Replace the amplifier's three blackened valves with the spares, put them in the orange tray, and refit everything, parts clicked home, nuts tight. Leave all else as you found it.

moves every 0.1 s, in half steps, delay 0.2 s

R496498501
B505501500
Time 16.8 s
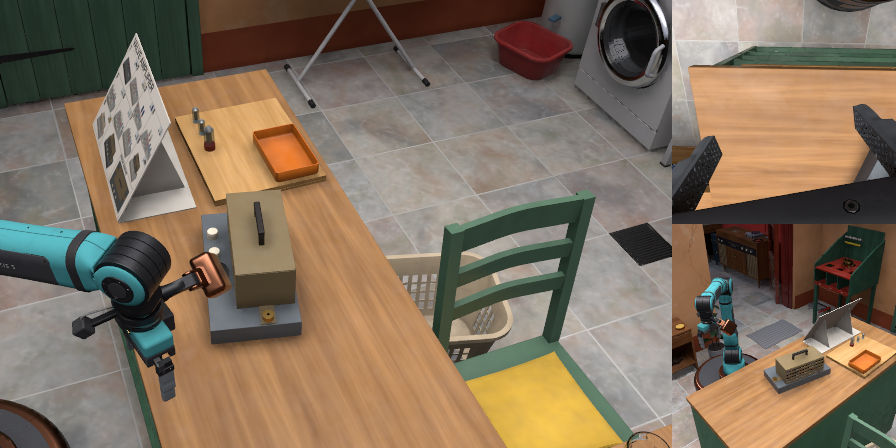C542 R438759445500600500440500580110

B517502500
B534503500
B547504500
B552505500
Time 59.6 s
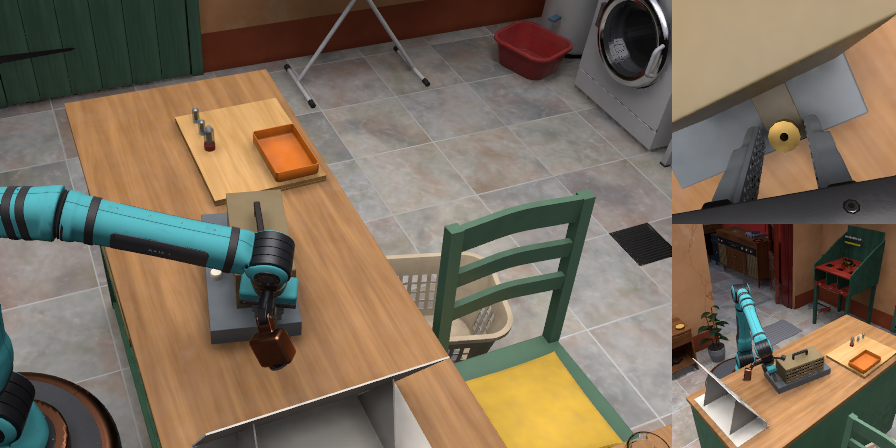C542 R479812522496597526597510477034

R498496501495630534500
R498496501494622532500
R496496499496590525500
R496496499498550513485
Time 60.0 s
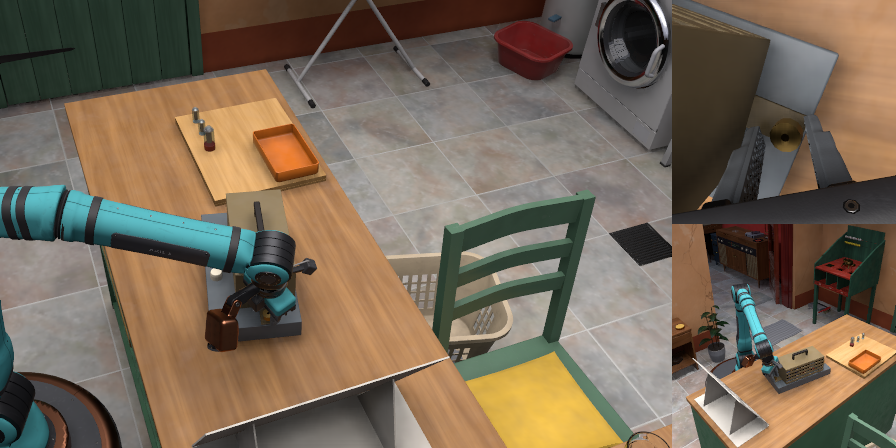C542 R480812522496597525542525412034

R497498499501508502500
R496496501502474493500
R496496501505432483500
R496496501506398475494
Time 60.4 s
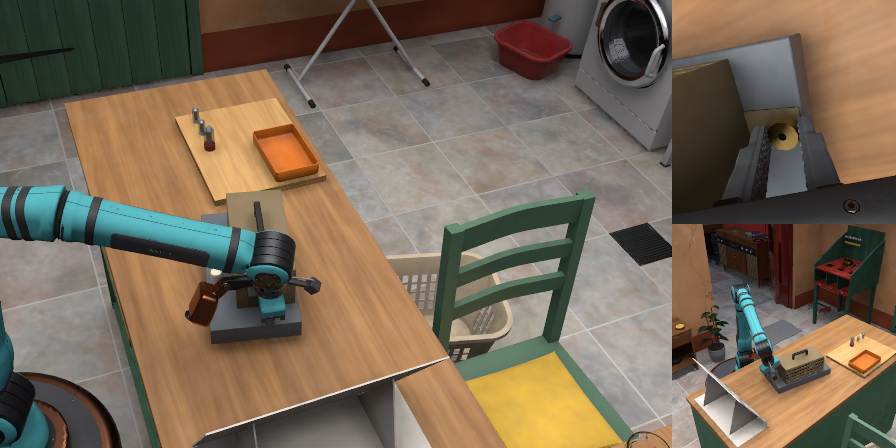C542 R480812522496597525522525406024

R497496503508376468500
R497496503506368464500
R497496503506366464500
R497496503506366464500
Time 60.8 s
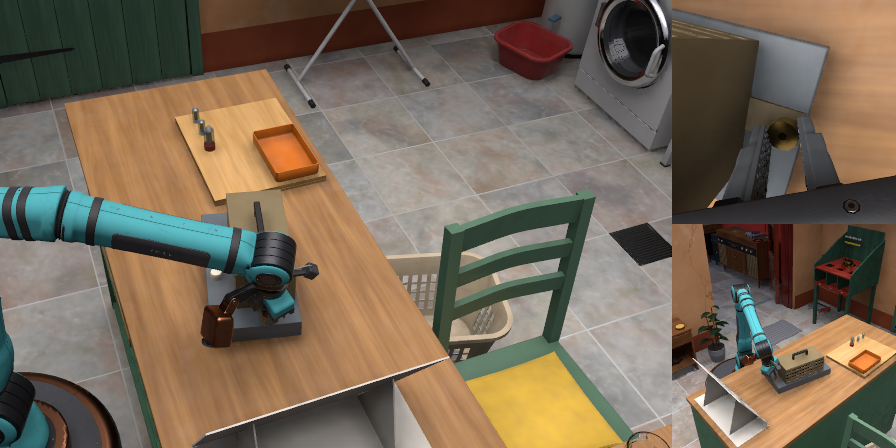C542 R480812522495597526573521435023

R497496503506368464500
R497496503506368464500
R497498503508368463500
R499498503508366463500
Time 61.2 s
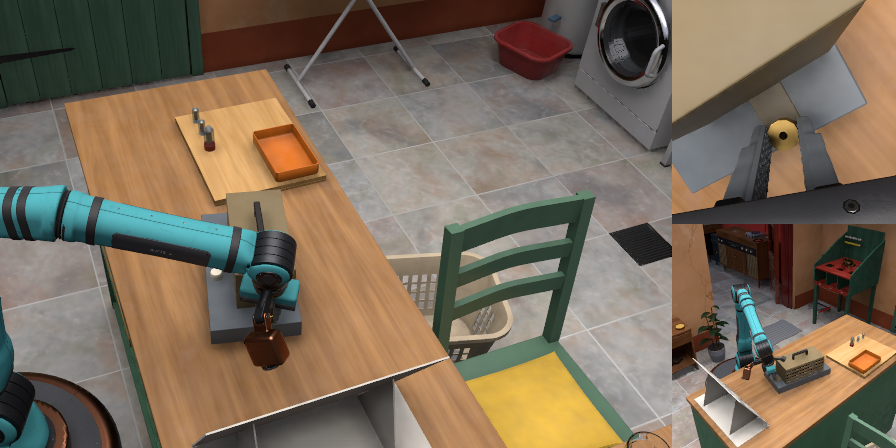C542 R480812522495597525599501515022

R499498503508366463500
R499498503508366463500
R499498503510366463500
R499498503510366463500
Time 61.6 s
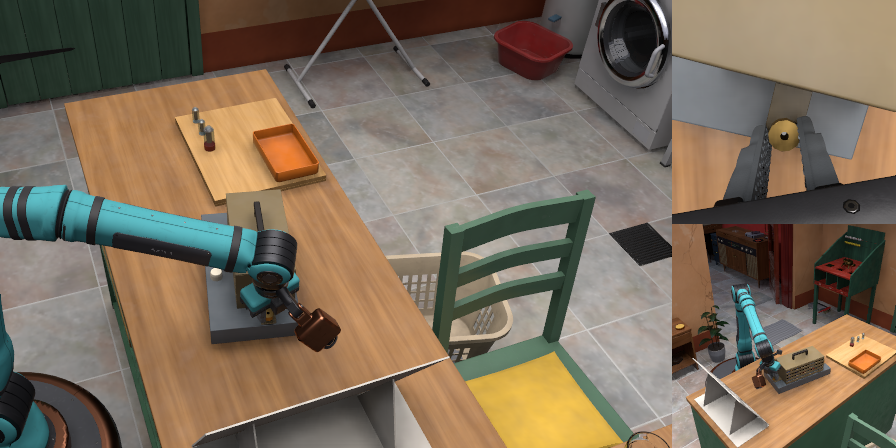C542 R479812522494597524558484580023

R499498503510366463500
R499498503511368464500
R499498503511366464500
R499500503511366464500
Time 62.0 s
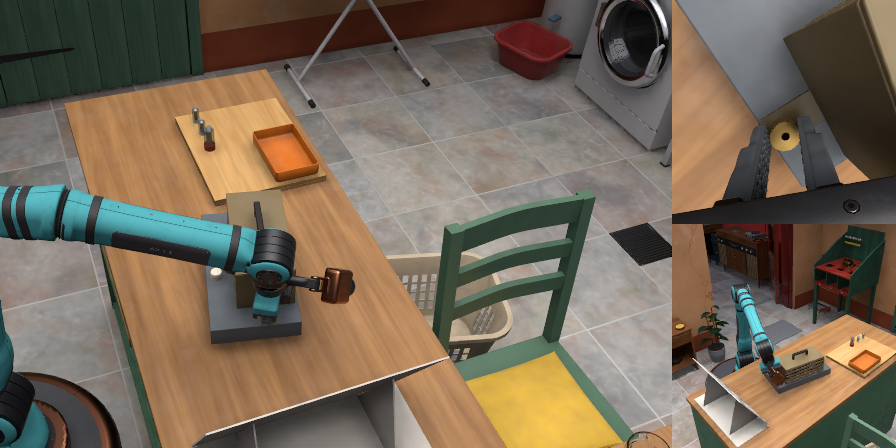C542 R479812522495597524491476597023

R497500503510380469500
R497500503507418478500
hold
hold
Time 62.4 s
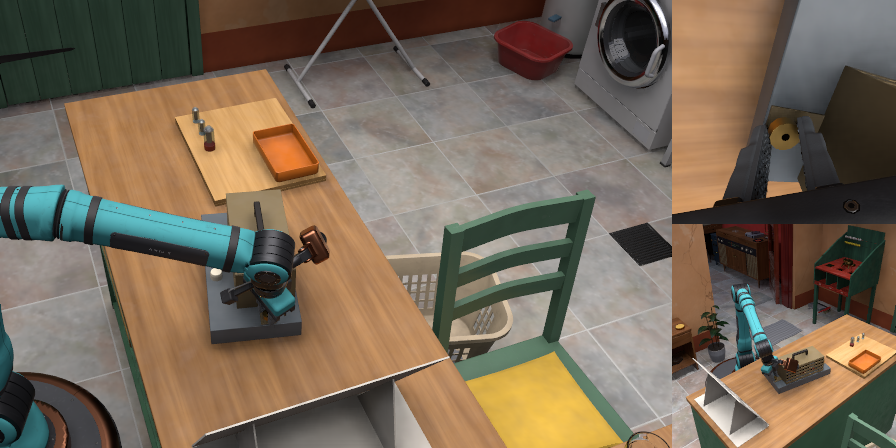C542 R480812522496597525422481559023

hold
hold
R497500503501506502514
R499500504500520506511
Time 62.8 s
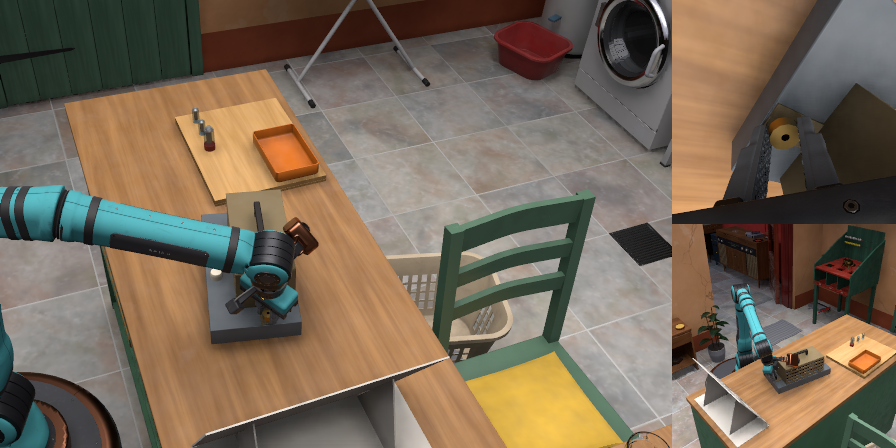C542 R480812522496597525418482555023

R499500503499556515500
R498498501496592525500
R496496499494618532500
R496496501493628534500
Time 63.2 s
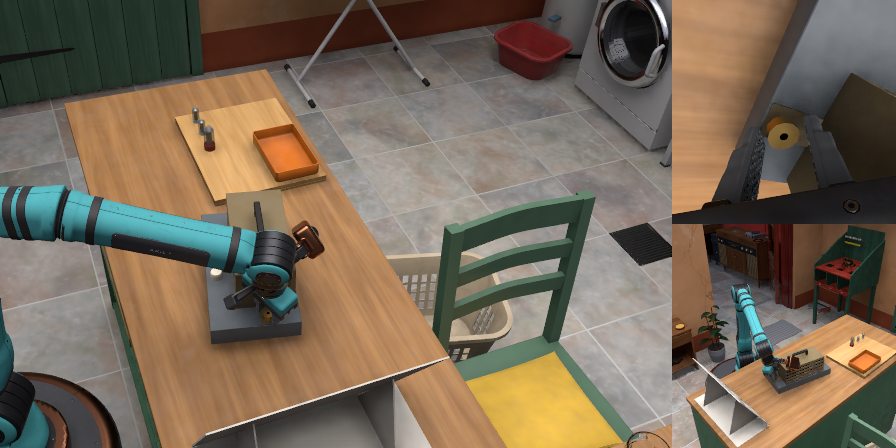C542 R480812522495597526437477574034

R498496501493630534500
R498496501492630532500
R498496501492630532500
R496496501493632534500
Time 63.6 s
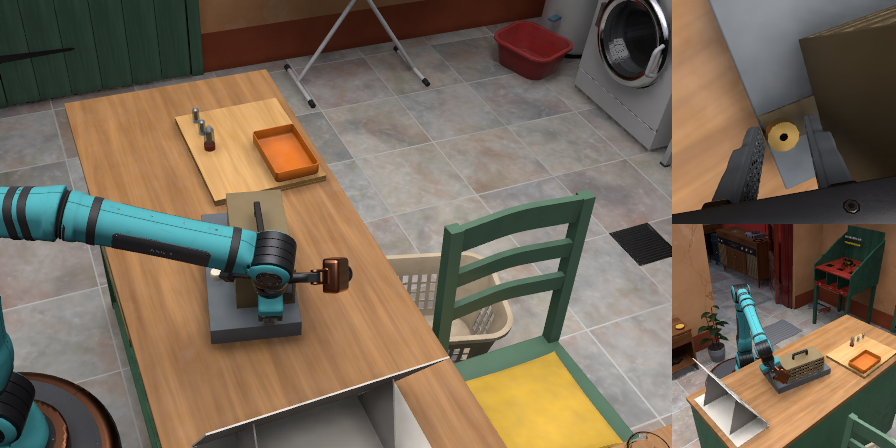C542 R480812522495596526511475596034

R498498501493632534500
R498498501493632534500
R498498501493630534500
R496496501493630534500
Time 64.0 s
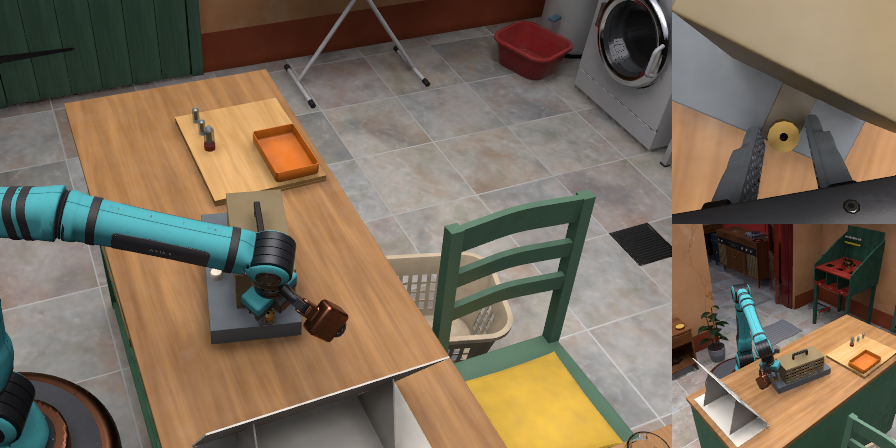C542 R480812522496597526579488560034

R496496501493630534500
R496498501493632534500
R496498501494632536500
R498498501494632536500
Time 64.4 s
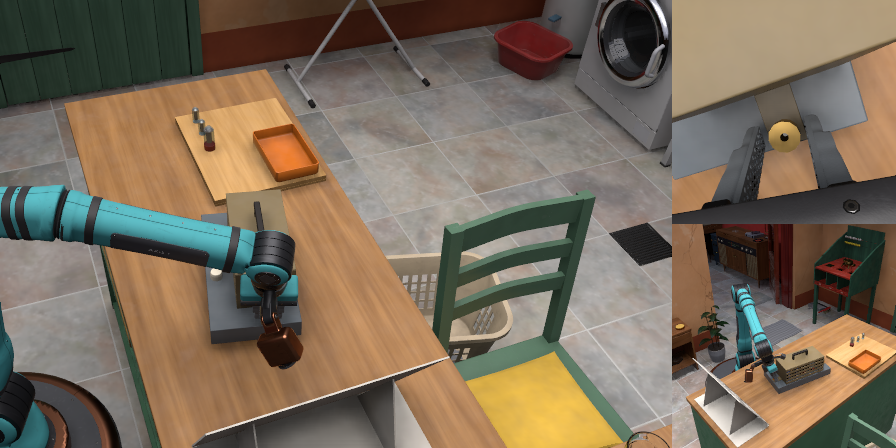C542 R479812522496597525597510477034

R498496501494630536500
R497496499493630534500
R497496499494622532500
R497496499498590524500
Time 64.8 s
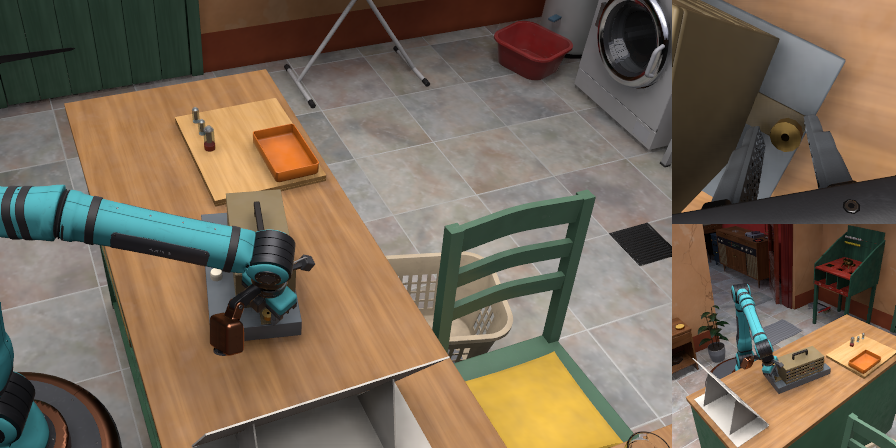C542 R479812522496597525550524416034

R498496501498550513485
R498498501501508502500
R498498501502474493500
R497496503504432482500
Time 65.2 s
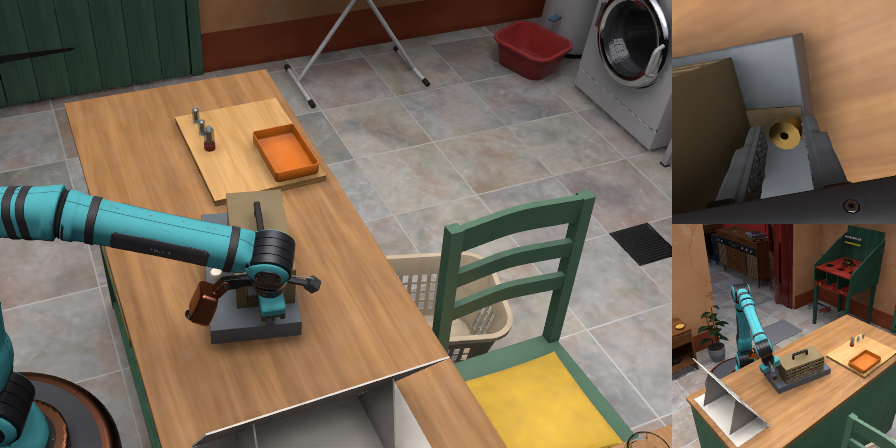C542 R480812522496597525521525405024

R497496503505398473500
R497496503506376468494
R497496503507368466500
R497496503506366464500
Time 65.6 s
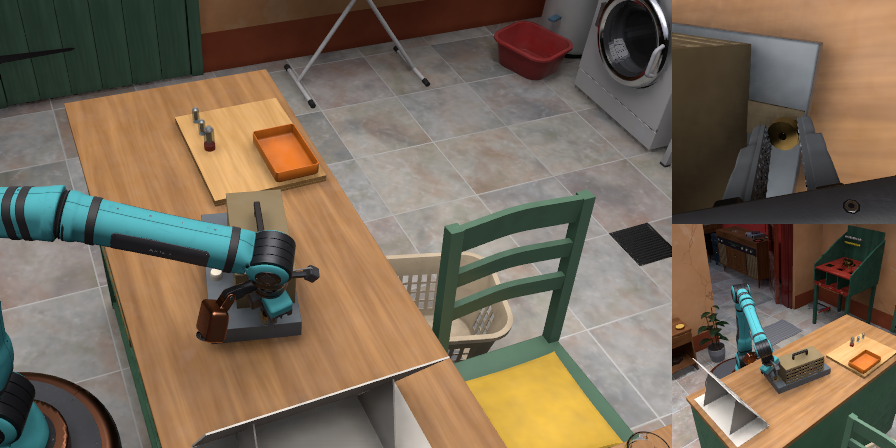C542 R480812522495597525572521434023

R497496503508366463500
R497496503506366464500
R494496502506366464500
R496498501506366464500
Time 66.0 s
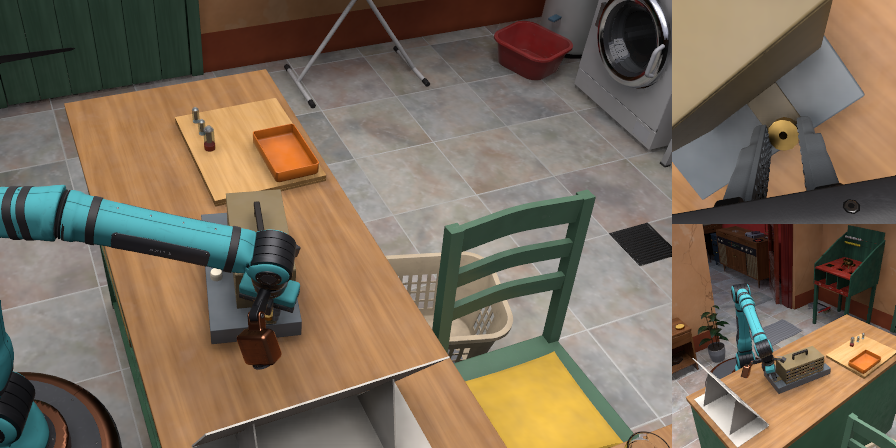C542 R480812522495597525600503506022

R496498501508366463500
R497498503508366463500
R497496503508368463500
R497496503510368463500
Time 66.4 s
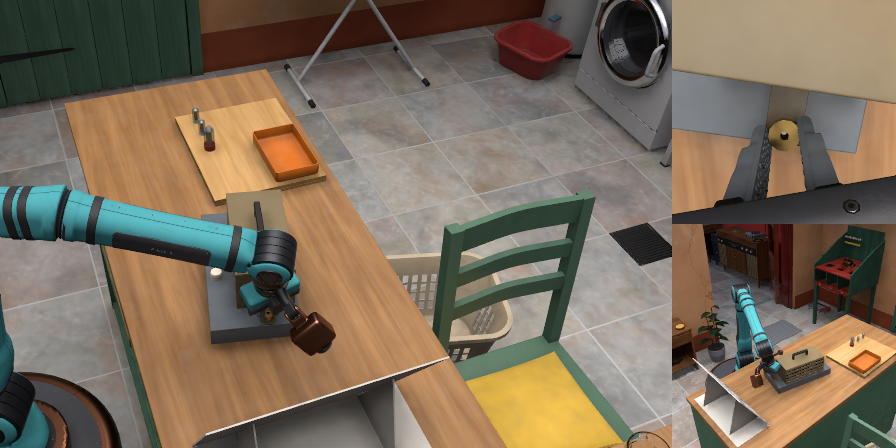C542 R479812522495597524573487567023

R497496503511366464500
R498498505511366464500
R499498504511366464500
R499498504511366464500
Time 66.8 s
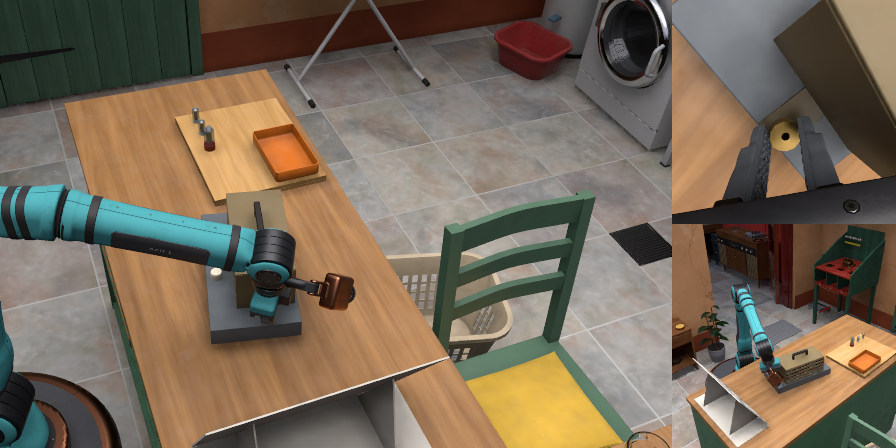C542 R479812522495597524501476597023

R498498507511366464500
R498498507510378469500
R498500507507418478500
R498500507505458490500
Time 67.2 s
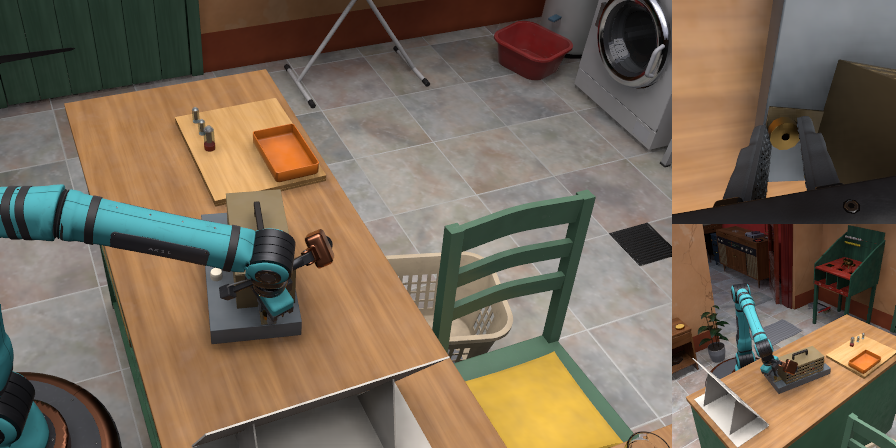C542 R480812522496597524425481563023

hold
hold
hold
R496500506503506501514
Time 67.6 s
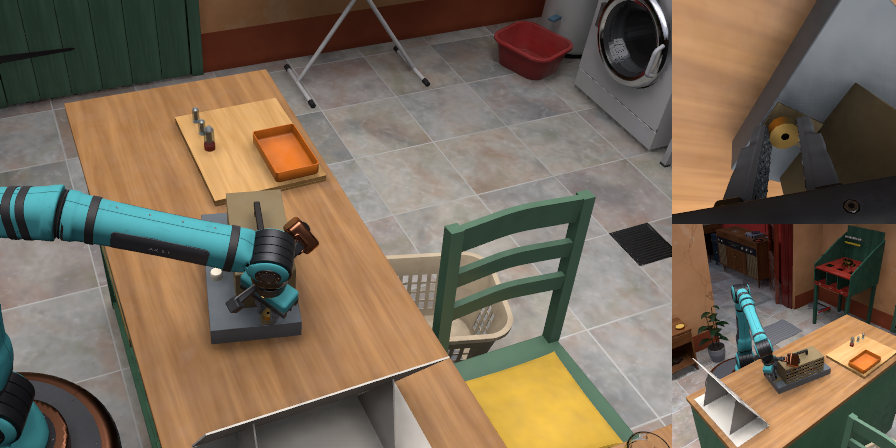C542 R480812522496597524418483555023

R496500506502520506511
R496500506501556515500
R496498501498592524500
R497496499496618531500
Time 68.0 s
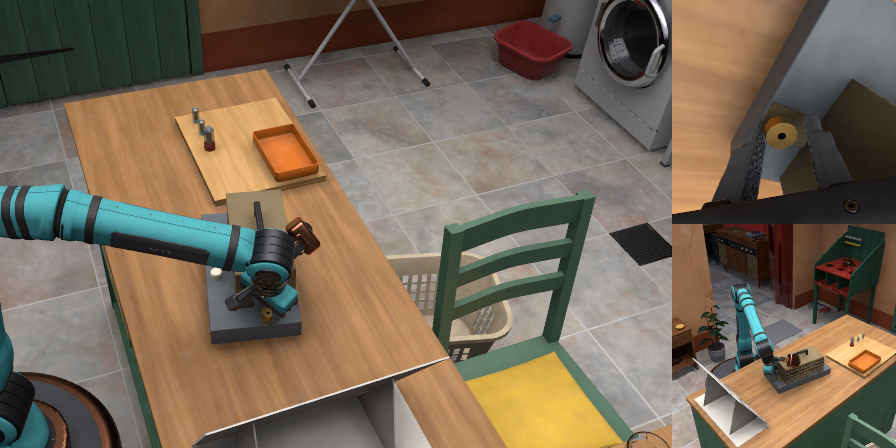C542 R479812523495597525431479569034

R497498499495628534500
R497498499493630534500
R498498501493632534500
R498498501493632534500
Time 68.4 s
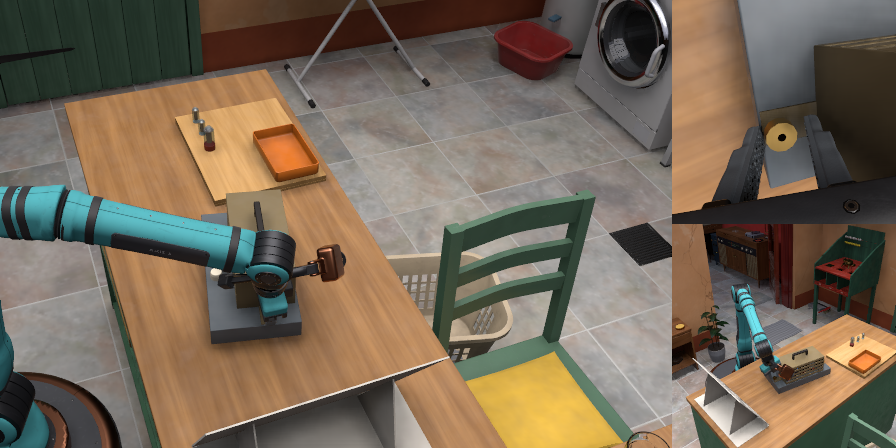C542 R479812522495596526491473596034

R498496501493632534500
R497496499493630534500
R498496501493630534500
R498496501493630534500
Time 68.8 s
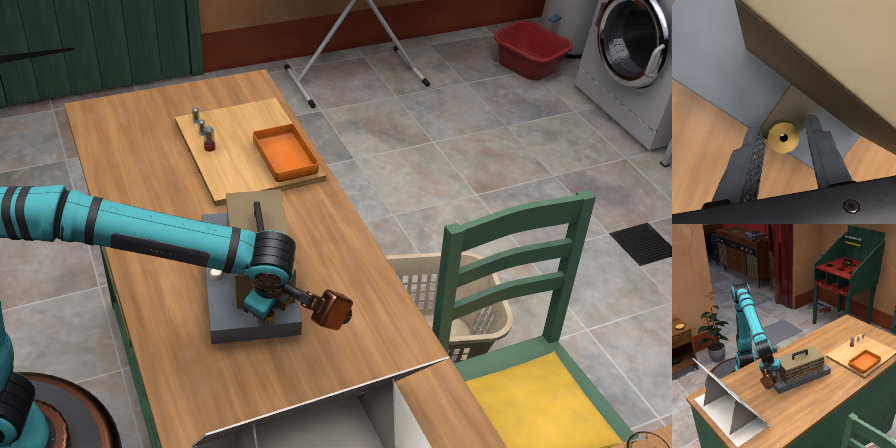C542 R479812522496596526565483574034

R498496501493630534500
R498496501494632536500
R498498501494632536500
R498498501494632536500
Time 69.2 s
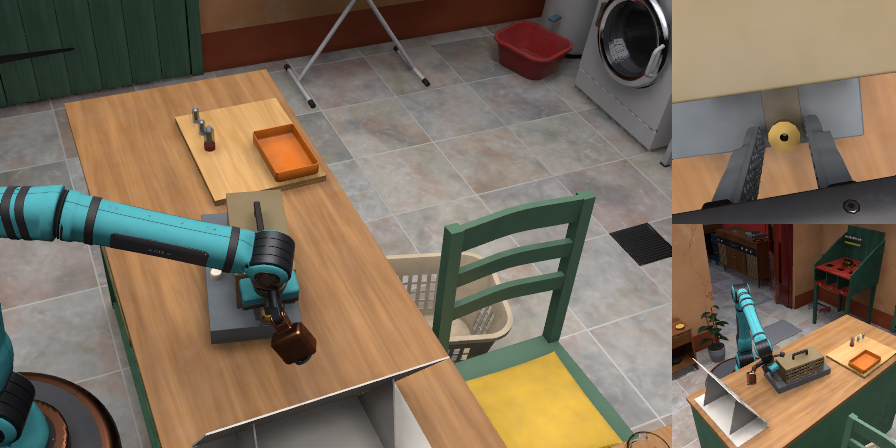C542 R479812522496596526600505496034

R497498499494630536500
R497498499494630536500
R497498499494630536500
R498498501495622534500
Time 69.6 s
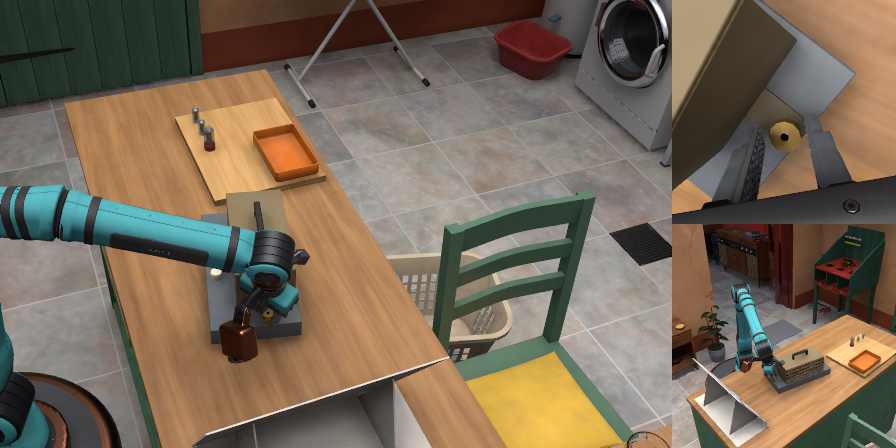C542 R480812522496597526566522428034

R498496501496590525500
R498496501498550513485
R498496501501508502500
R498496501502474493500
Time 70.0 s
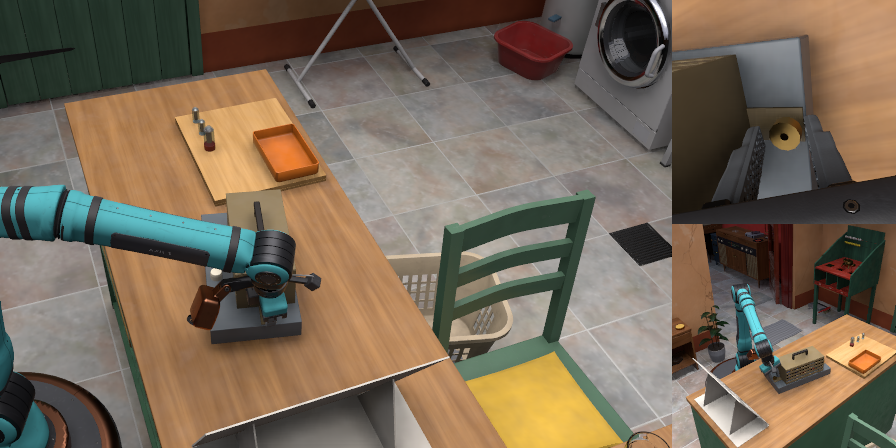C542 R480812522496597525521526406034

R497496503503436484500
R497496503504408475500
R497496503507388470494
R499496503506382468500
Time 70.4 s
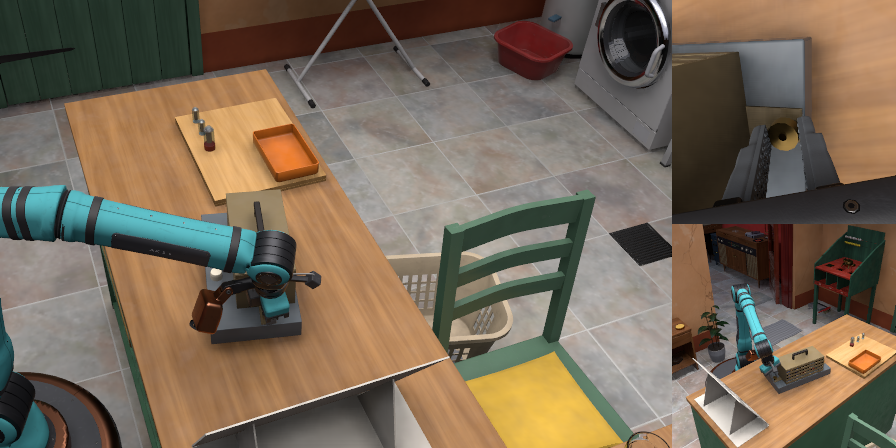C542 R480812522495597525555524420023

R499496503506382468500
R499496503506382468500
R497496503506382468500
R496496501507390470500
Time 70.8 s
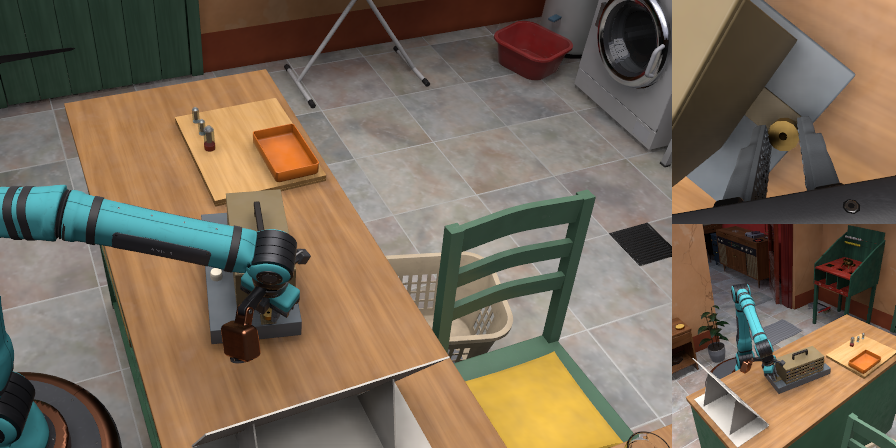C542 R480812522495597525593513467022

R496498501505424479500
hold
hold
R499496503501496497500
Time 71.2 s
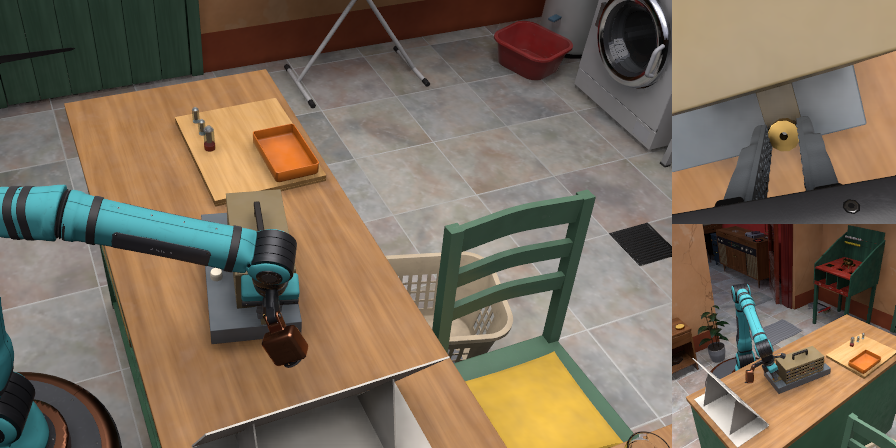C542 R480812522495597525599501516022

hold
hold
hold
R498486501
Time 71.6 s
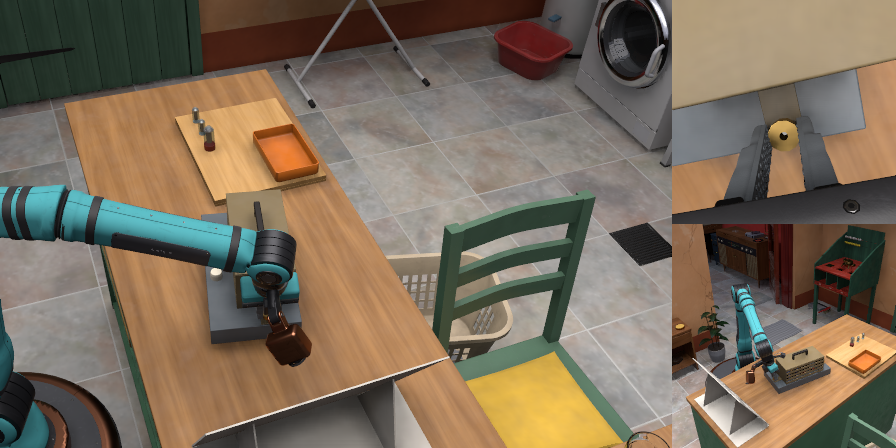C542 R480812522495597525598500518022

R496476501
hold
R496484499
hold
R497496499
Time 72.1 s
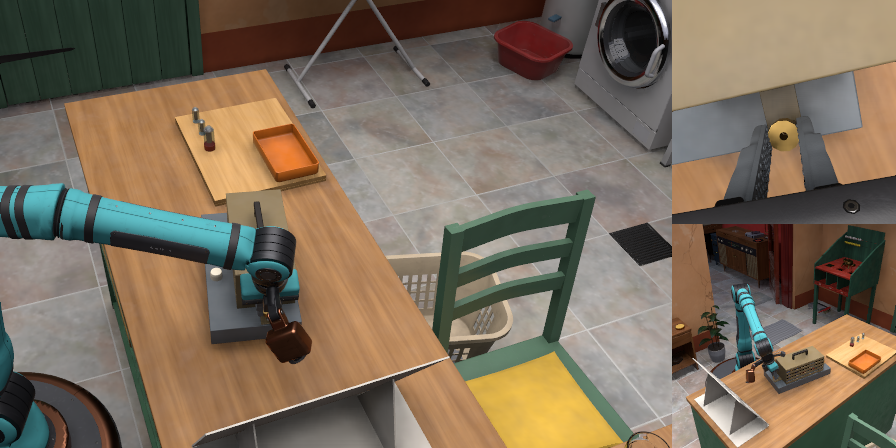C542 R479809522495597526598500518022

hold
hold
R474496498
R449496494
R423496493
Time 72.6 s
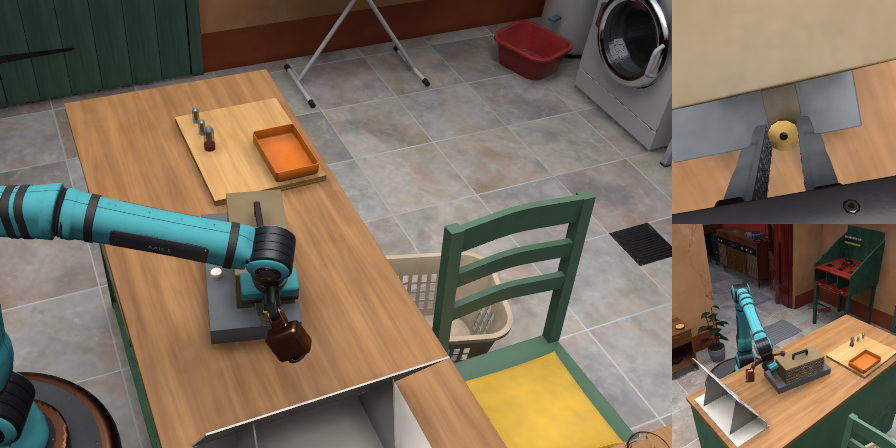C542 R479809522495597526598500518022

R415496492
R416502491
R425506490
R445516494
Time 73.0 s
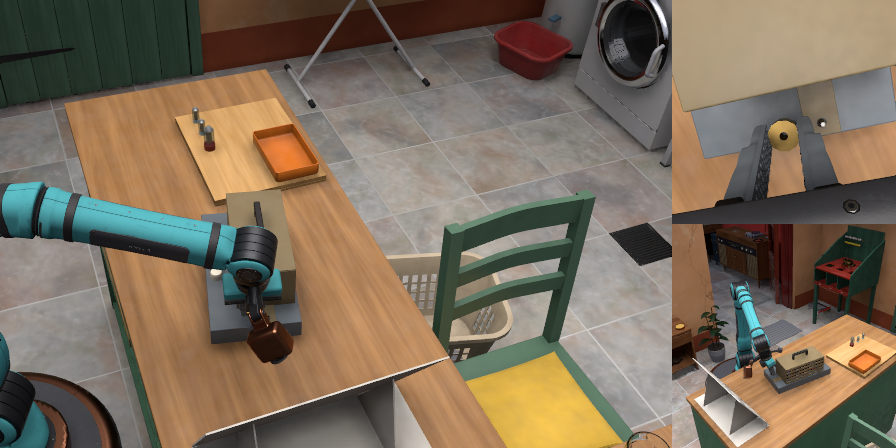C542 R468809521496596526598500518022

R465522497
R484520501
hold
hold
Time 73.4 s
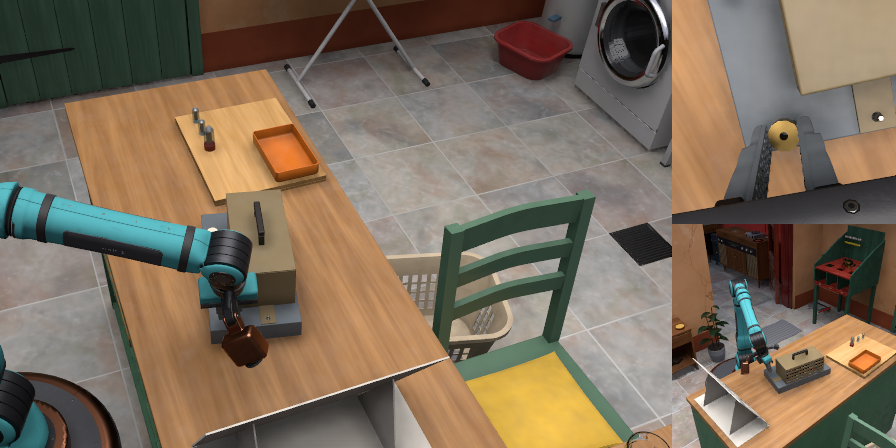C542 R459813520495596526598500518022

hold
R498498501500500500514
hold
hold
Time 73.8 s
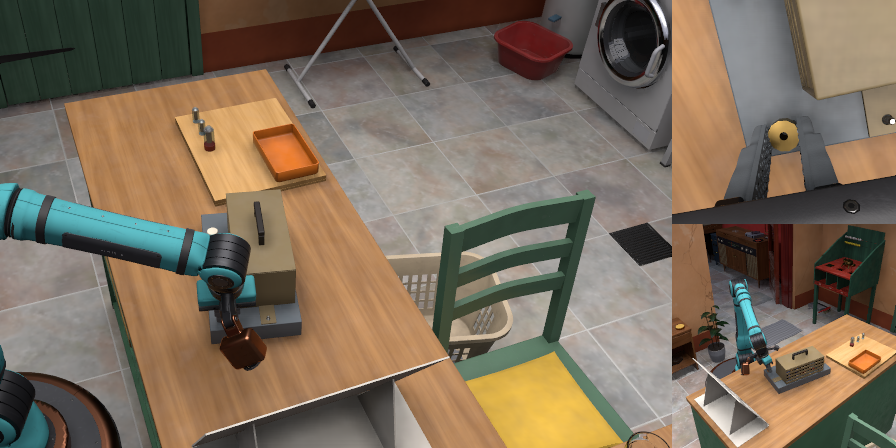C542 R459813520495597526598500518036

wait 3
R497470492
R499440484
R502398474
R502372476499500498500
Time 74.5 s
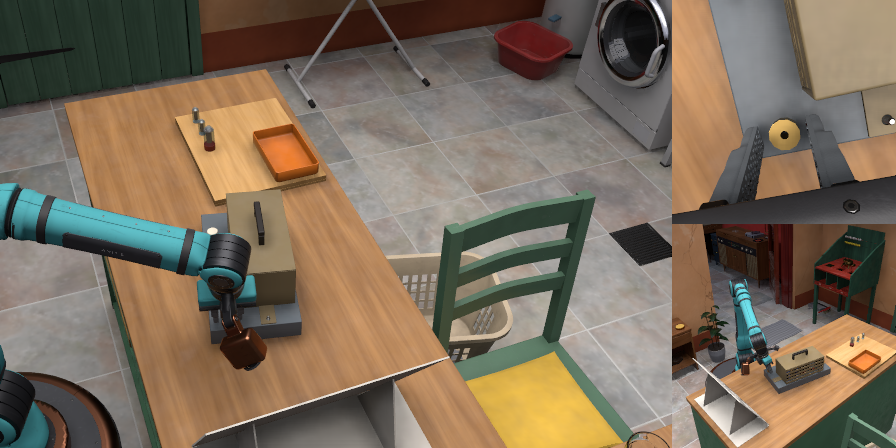C542 R459809519495597526598500518036

R505358502494490496500
R506364540491478493500
R504392590484462491500
R502426626481452488500
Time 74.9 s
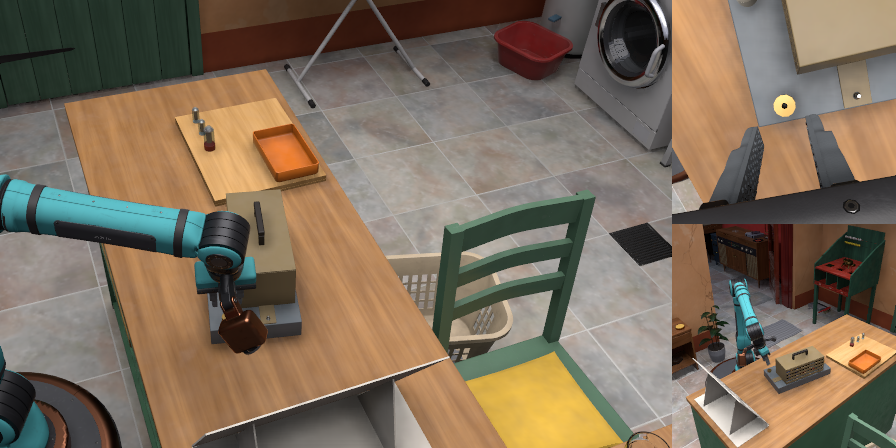C542 R460790517496597524598499520036

R500454652478446486500
R501472661479444488500
R500480665478446491500
R501486667478446493500
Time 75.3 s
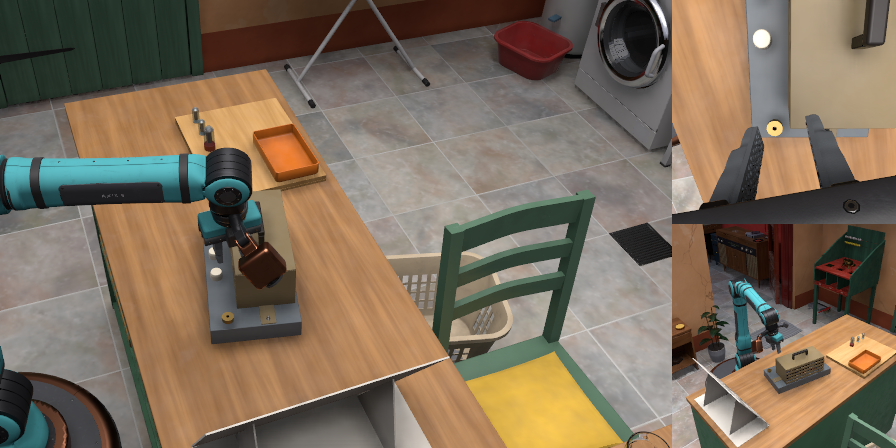C542 R461777541498600510587496550036

R501488667479448495500
R500488665480448496500
R502490664478448499500
R503492666477446502500
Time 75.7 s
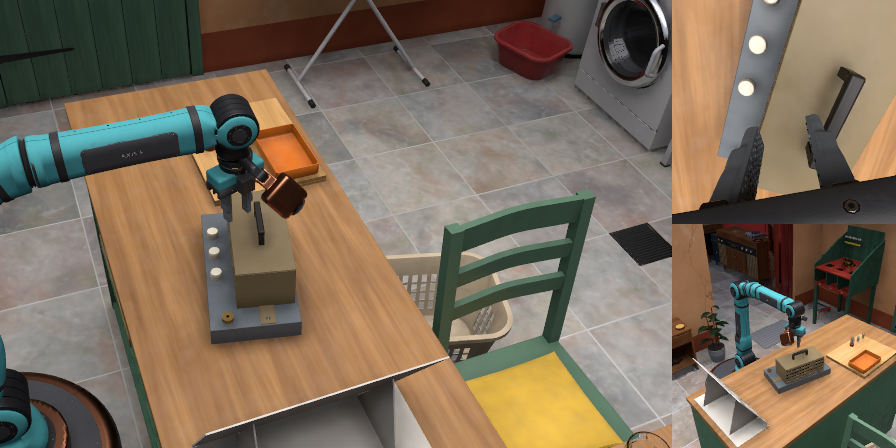C542 R462775565501600497570501572036

R504500664476444504500
R504514657474442505504
R506550633477450506500
R506590602483460506497
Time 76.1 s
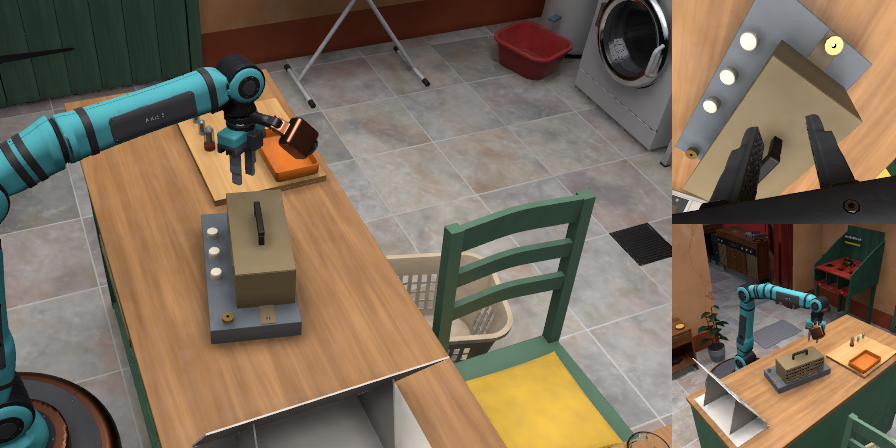C542 R463774593503599484544513589036

R507622551491476503500
R505632509
R502614482
R503586478
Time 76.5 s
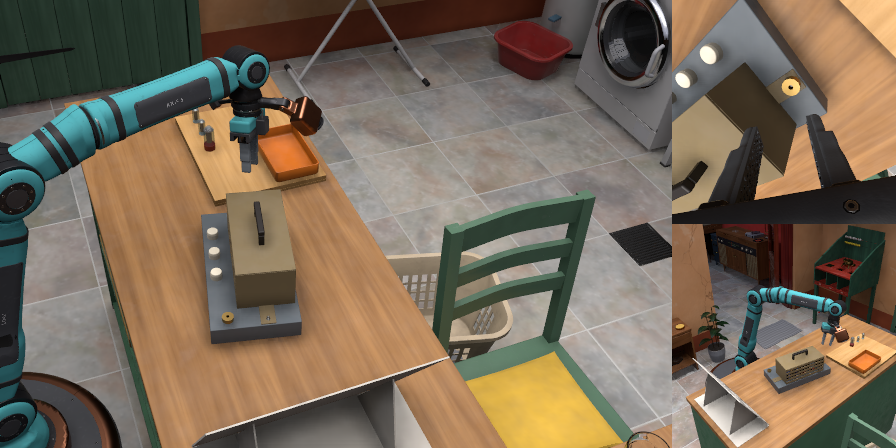C542 R464790609505596474523524594037

R501550485
R500524494500500500500
R499506498
hold
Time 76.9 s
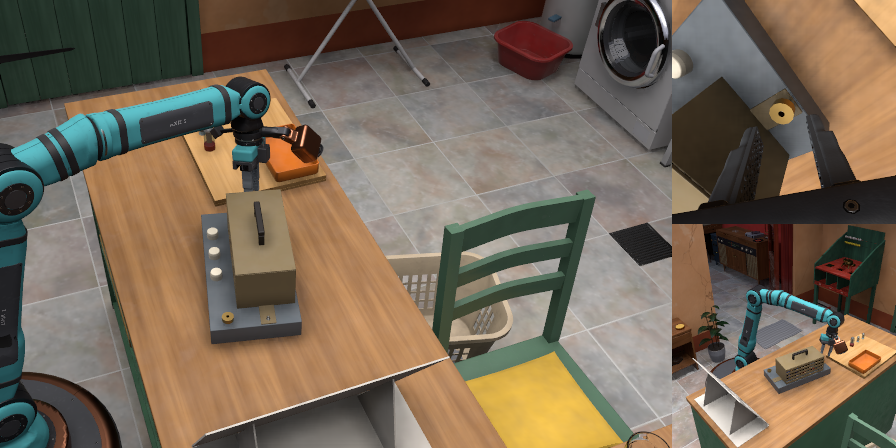C542 R465804606505597474522524595037

hold
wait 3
R501498496
hold
hold
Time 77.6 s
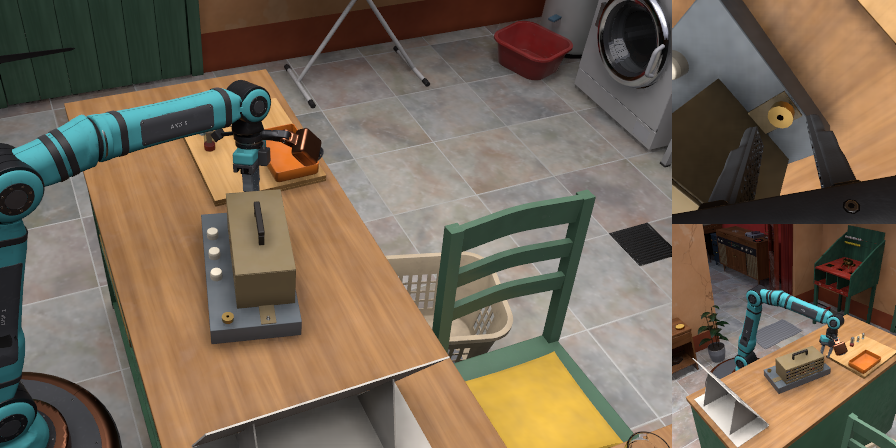C542 R465804606505596474522524594037

hold
hold
R500514494500500500503
R500530489500500500496
R501544485
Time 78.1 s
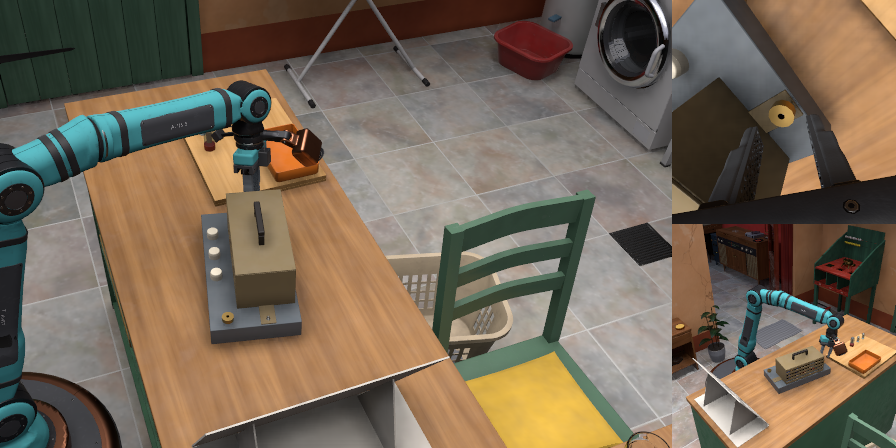C542 R465805606505596474522524594037

R499544484
R498532488
hold
hold
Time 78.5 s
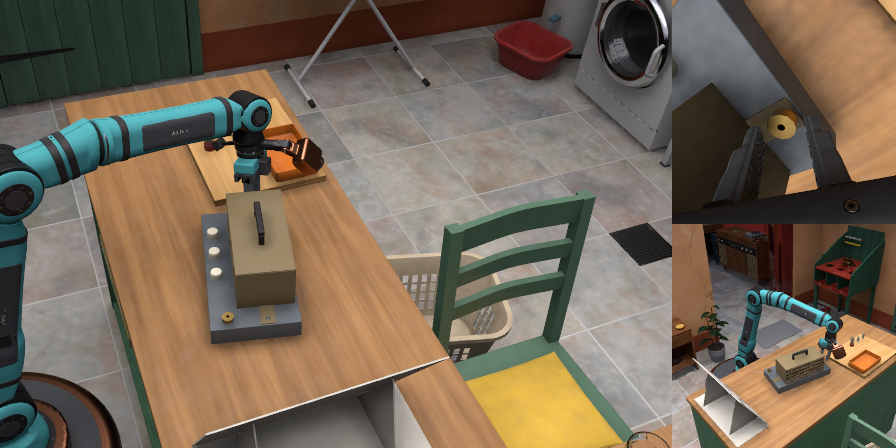C542 R465812603505596474522524594033

hold
R499498498
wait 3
R497498497501494502479
R497498497500482506500
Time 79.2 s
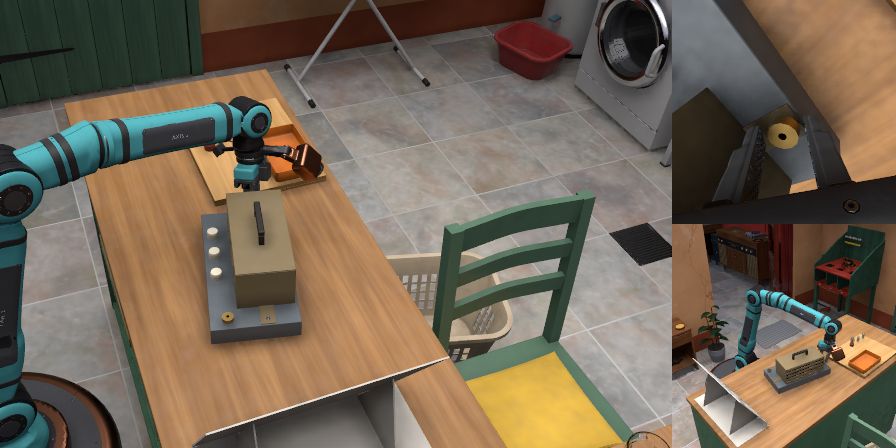C542 R465813603505596474522524595033

R499498496499446515500
R499498498496408525500
R499498498494380532500
R499498496491368535500
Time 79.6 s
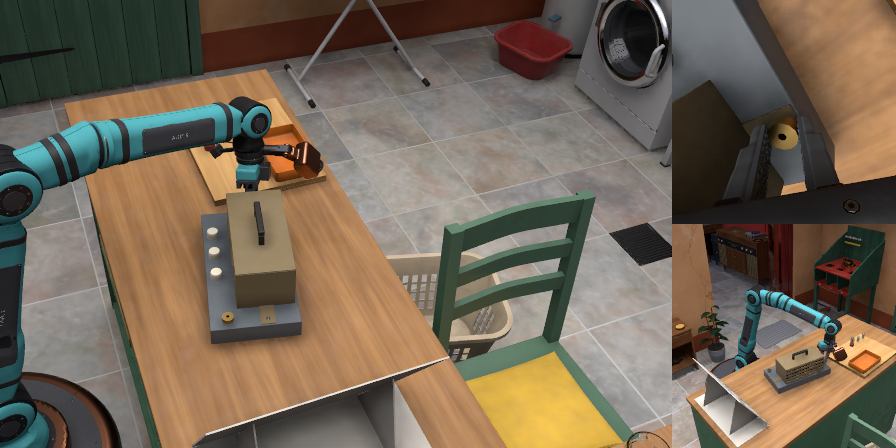C542 R465813603505597475487525596023

R499498496492364537500
R499498496492364537504
R499498496494364536500
R501498496494364536500
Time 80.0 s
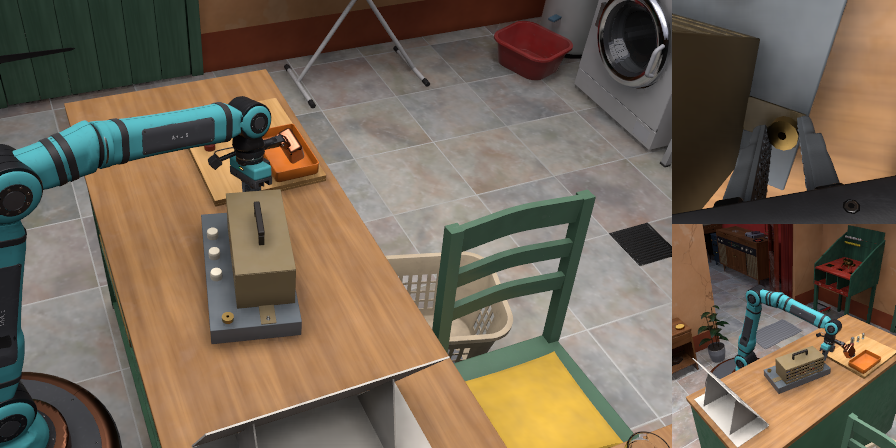C542 R465813603505597474425520563023

R501498496494366536500
R501496496492366537500
R501496497492366537500
R499496498494364536500
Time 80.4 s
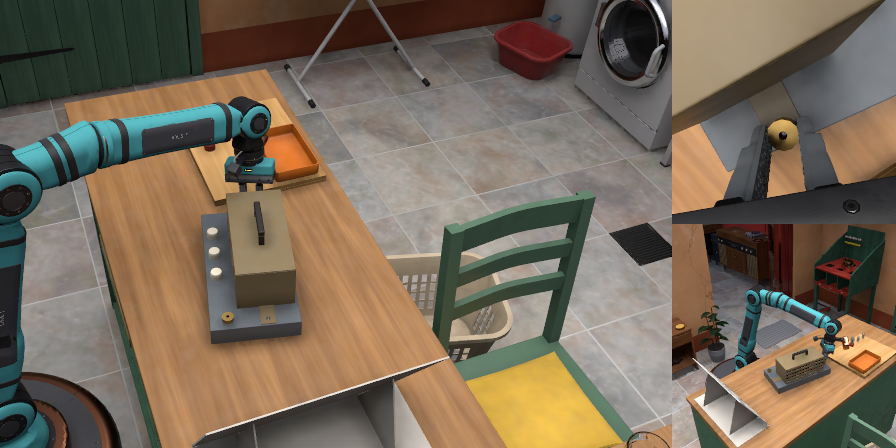C542 R465813603505597475401502489022

R499496498492364537500
R501496497492364537500
R501496497490364537500
R501496497490364537500
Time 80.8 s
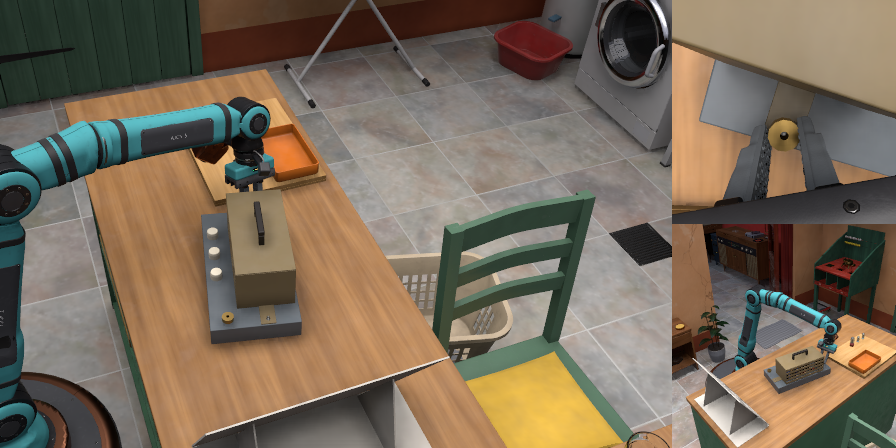C542 R465813603505597475440483421023

R501496497492378532500
R501498497495418521500
hold
R501498497497486503500
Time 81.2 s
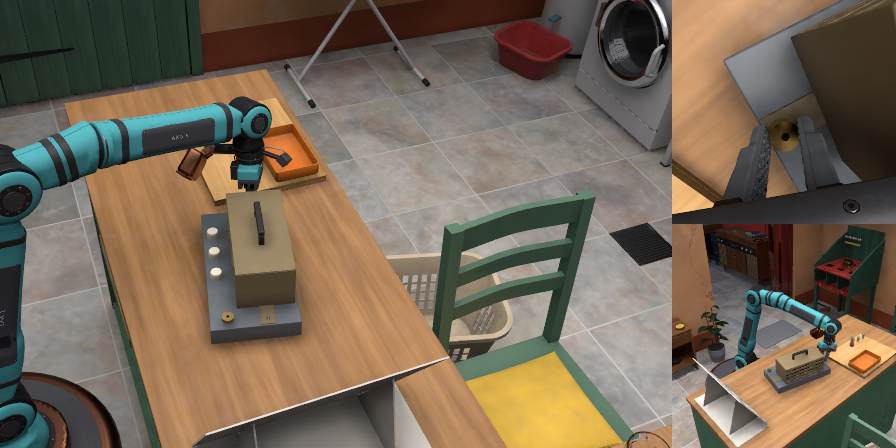C542 R465813603504597476509475404023

hold
hold
R501498497499508496514
R499498498500522494510
